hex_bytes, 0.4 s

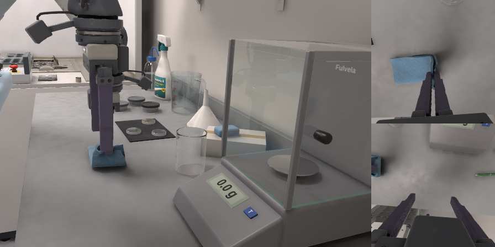R -125 177 504, -1 100 0, 38 0 -93, 80. L -164 289 720, -2 100 5, 34 6 -94, 5. Camera 1243, 1 30 95, 100 -4 0

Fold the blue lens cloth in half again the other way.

8007FF8008008008000007FC54E7C1633815800F1E
